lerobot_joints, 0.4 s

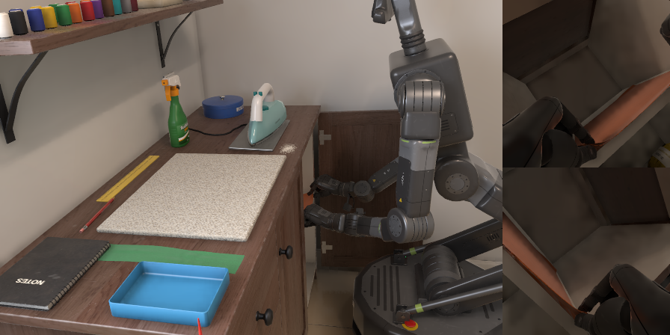R joints -4 19 -20 83 -112 -45 121, 444 -300 452, 70 -36 -61, 66 2 75, 0, tips 15 38 126, 17 51 126, 6 45 63, -10 43 56, -22 42 50. L joints 16 9 -59 74 -107 -38 122, 443 -59 451, 68 -28 -68, -63 26 -73, 0, tips 13 -39 125, 17 -51 126, 6 -45 63, -10 -43 56, -22 -42 51. Torso joints 115. Camera 195 1443 1301, 25 -89 -38, -97 -24 -7
{"right_j1.pos": -3.7, "right_j2.pos": 19.1, "right_j3.pos": -20.0, "right_j4.pos": 83.1, "right_j5.pos": -112.4, "right_j6.pos": -44.7, "right_j7.pos": 120.8, "right_grip.pos": 0, "right_thumb_x.pos": 14.7, "right_thumb_y.pos": 38.3, "right_thumb_z.pos": 125.5, "right_index_x.pos": 16.6, "right_index_y.pos": 51.3, "right_index_z.pos": 125.6, "right_middle_x.pos": 6.2, "right_middle_y.pos": 44.8, "right_middle_z.pos": 62.5, "right_ring_x.pos": -10.0, "right_ring_y.pos": 43.2, "right_ring_z.pos": 55.7, "right_little_x.pos": -21.9, "right_little_y.pos": 41.8, "right_little_z.pos": 50.5, "left_j1.pos": 16.5, "left_j2.pos": 9.4, "left_j3.pos": -58.6, "left_j4.pos": 74.1, "left_j5.pos": -106.8, "left_j6.pos": -37.6, "left_j7.pos": 121.7, "left_grip.pos": 0, "left_thumb_x.pos": 12.9, "left_thumb_y.pos": -38.9, "left_thumb_z.pos": 125.5, "left_index_x.pos": 16.6, "left_index_y.pos": -51.4, "left_index_z.pos": 125.6, "left_middle_x.pos": 6.2, "left_middle_y.pos": -44.7, "left_middle_z.pos": 63.1, "left_ring_x.pos": -10.4, "left_ring_y.pos": -42.8, "left_ring_z.pos": 55.7, "left_little_x.pos": -22.0, "left_little_y.pos": -41.9, "left_little_z.pos": 50.8, "t1.pos": 114.5}

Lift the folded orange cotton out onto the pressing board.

{"right_j1.pos": -3.1, "right_j2.pos": 20.7, "right_j3.pos": -22.8, "right_j4.pos": 82.0, "right_j5.pos": -109.7, "right_j6.pos": -46.6, "right_j7.pos": 120.2, "right_grip.pos": 0, "right_thumb_x.pos": 16.5, "right_thumb_y.pos": 59.5, "right_thumb_z.pos": 117.4, "right_index_x.pos": 20.2, "right_index_y.pos": 33.0, "right_index_z.pos": 118.2, "right_middle_x.pos": 6.2, "right_middle_y.pos": 44.8, "right_middle_z.pos": 62.4, "right_ring_x.pos": -10.2, "right_ring_y.pos": 43.5, "right_ring_z.pos": 55.5, "right_little_x.pos": -21.5, "right_little_y.pos": 41.8, "right_little_z.pos": 50.4, "left_j1.pos": 17.1, "left_j2.pos": 9.7, "left_j3.pos": -60.3, "left_j4.pos": 73.1, "left_j5.pos": -105.2, "left_j6.pos": -38.6, "left_j7.pos": 122.0, "left_grip.pos": 0, "left_thumb_x.pos": 16.8, "left_thumb_y.pos": -60.6, "left_thumb_z.pos": 117.4, "left_index_x.pos": 20.6, "left_index_y.pos": -30.8, "left_index_z.pos": 116.2, "left_middle_x.pos": 6.2, "left_middle_y.pos": -44.2, "left_middle_z.pos": 63.5, "left_ring_x.pos": -10.6, "left_ring_y.pos": -43.1, "left_ring_z.pos": 55.6, "left_little_x.pos": -21.4, "left_little_y.pos": -41.0, "left_little_z.pos": 51.5, "t1.pos": 128.6}
